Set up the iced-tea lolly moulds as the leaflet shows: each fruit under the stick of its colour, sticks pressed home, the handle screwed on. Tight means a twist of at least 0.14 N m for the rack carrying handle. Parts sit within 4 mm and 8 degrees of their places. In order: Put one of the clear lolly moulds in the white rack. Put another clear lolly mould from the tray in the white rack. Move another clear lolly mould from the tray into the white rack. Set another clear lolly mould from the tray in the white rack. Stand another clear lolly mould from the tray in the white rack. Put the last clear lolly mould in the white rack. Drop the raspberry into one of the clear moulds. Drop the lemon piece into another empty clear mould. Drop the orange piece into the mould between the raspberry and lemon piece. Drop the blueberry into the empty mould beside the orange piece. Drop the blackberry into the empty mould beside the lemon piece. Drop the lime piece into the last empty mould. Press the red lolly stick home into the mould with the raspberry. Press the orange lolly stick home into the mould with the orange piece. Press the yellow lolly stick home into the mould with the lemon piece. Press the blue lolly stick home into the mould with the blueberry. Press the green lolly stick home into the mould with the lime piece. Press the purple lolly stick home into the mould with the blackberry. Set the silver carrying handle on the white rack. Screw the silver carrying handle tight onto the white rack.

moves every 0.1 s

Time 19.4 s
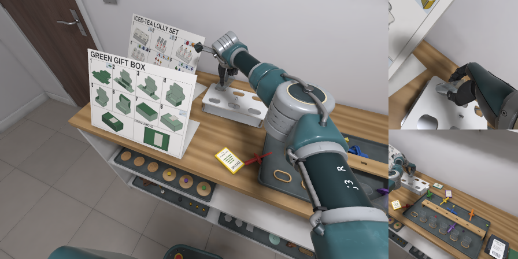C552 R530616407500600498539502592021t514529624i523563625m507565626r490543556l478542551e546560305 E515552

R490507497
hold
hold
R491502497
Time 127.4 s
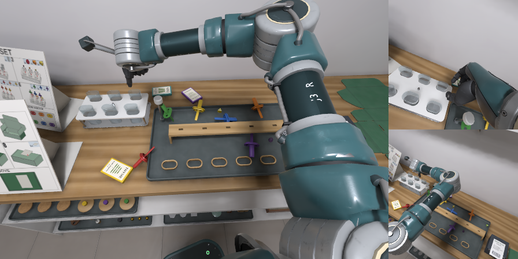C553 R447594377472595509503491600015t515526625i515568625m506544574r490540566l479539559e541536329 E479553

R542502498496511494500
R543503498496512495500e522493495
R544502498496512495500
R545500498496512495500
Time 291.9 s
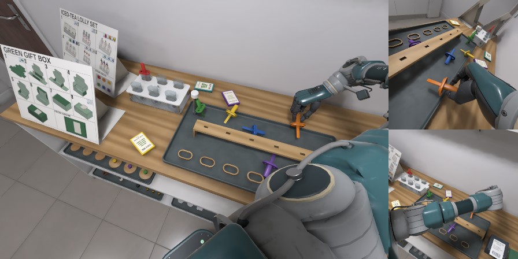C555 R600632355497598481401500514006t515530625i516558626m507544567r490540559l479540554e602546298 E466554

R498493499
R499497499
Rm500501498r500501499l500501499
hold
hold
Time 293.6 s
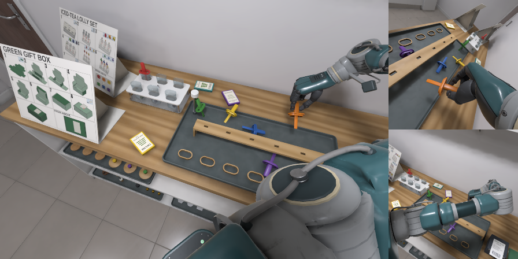C555 R592617356499600495401500516006t515530625i516558626m507545563r490543557l478541552e606534286 E466554

Re494492509
Re493491510
Re493493510
Re493493510
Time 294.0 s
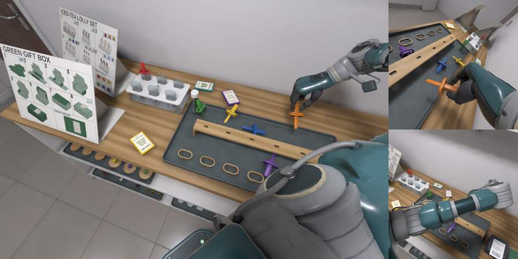C555 R592617356499600495401500516006t515530625i516558626m507545563r490543557l478541552e604529289 E466554

Re493493510
R499499500e493494510
R494499504503500502500e496499507
R488499510507500503500
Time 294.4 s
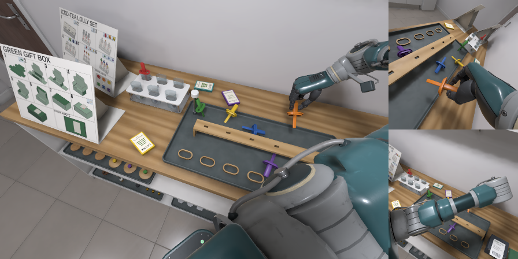C555 R591617358498600498401498516006t515530625i516558626m507545563r490543557l478541552e601526292 E466554

R479499517511499504500
R473497522513498505500
R471495526515498506500
R472493527515499506500
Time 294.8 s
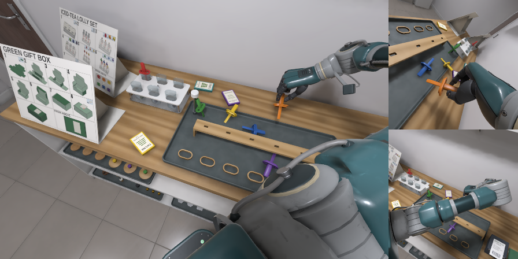C555 R580616369490598517401488512006t515530625i516558626m507545563r490543557l478541552e602529292 E466554

R471491526515500506500
R470489526515500506500t502510498
R470488524516501505500t502511497i501489496
R471486523516502505500t502510497i501490496
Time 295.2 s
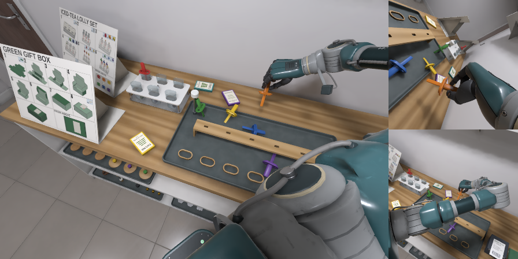C555 R568611381483591537403479509006t515530625i516557626m507545563r490543557l478541552e603533292 E466554

R472484522515502505500t502511497i501489496
R472483523515503505500t502510498i502491497l500500499
R471483524515504505500
R470482524515504505500t502511497i502490497
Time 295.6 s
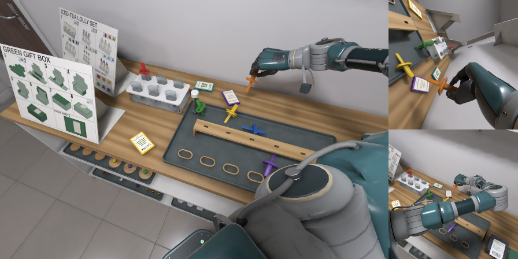C555 R556604392480580556405470508006t515530625i517557626m507545563r490543557l478541551e604537292 E466554

R469480523515505504500t501513496i501488496
R469478523515506503500t501511497i501489497
R469477522514508503500t501512497i502487496
R469476520514509503500t502514496i503485494
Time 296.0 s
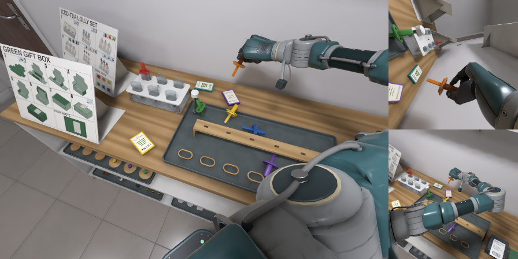C555 R544595403483566573407464511006t515530624i516558626m507545563r490543556l478541551e604542295 E466554

R469476518512510501500t502515496i503483494r499500499
R470475516511511500500t502517495i503482493
R471478510508511498500t502519494i502481492
R472482503505510497500i502481492
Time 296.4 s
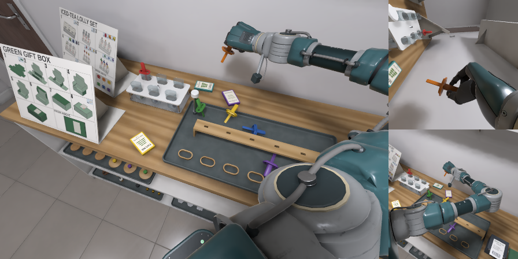C555 R532586409495556583409463520006t515530624i516557626m507545563r489543556l478541551e602547299 E466554

R473486499502510495500t502516495i502484494
R473489493499508493500t502511497i502489496m500501499
R473494487496507490500t502509498i501491497
R474497482494504489500t502510498m499500500
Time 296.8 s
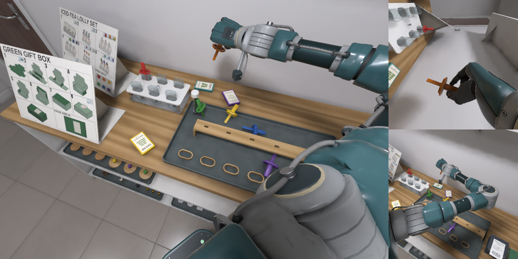C555 R522582406511558581408474531007t515530625i516557626m507546562r489543556l478541551e599548304 E466554

R475500478492501488500m500499501
R478503474492498487500r500500501l501500501
R480505471492497487500
R478506477494497489500e486528513
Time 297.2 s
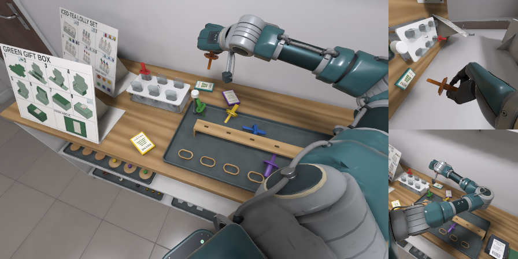C555 R513584396520564574405495530006t515530625i516557626m507544563r490543557l478541552e595556308 E466554

R473506487496498491500t501511497i501490497
R467510499499499494500t501510497r500500499
R461509509503500497500
R458510512505501499500
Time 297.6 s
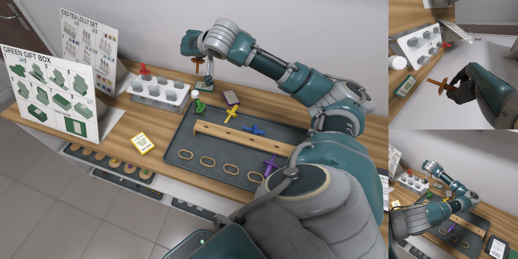C555 R499589397524562575404501529006t515530625i516558626m507544563r490543556l478541552e583574317 E466554

R457510513506502499500t501510497i502489496
R457510512506502499500t501512497i502487496
R458511512506501499500t501514496i502486495l500500499
R458511514506501499500t502516495i503485494m500501499
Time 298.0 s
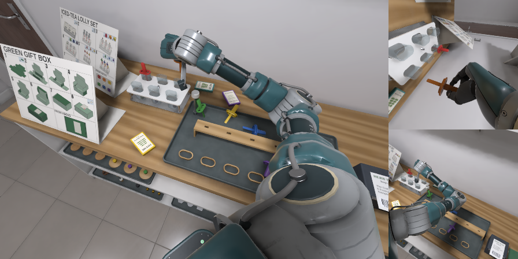C555 R482593403526556578405501531006t515530624i516557626m507544563r490543556l478541551e565587324 E466554

R458510516506501499500t502518495i503483494
R458509516505501499500t502520494i503482493
R458509515505501499500r500501500
R465507511504501499500t502519494i503481492
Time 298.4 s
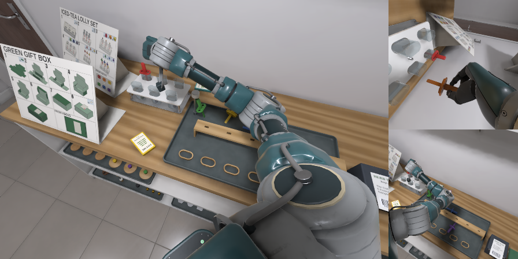C555 R464597410529550581406500533006t515531624i516557626m507545563r490543556l478541551e546592328 E466554

R475506507504500500500
R488505503t502517495i503483493
R497506500501500500500t501511497i502488496r500500499
R500507498t501509498i502491497
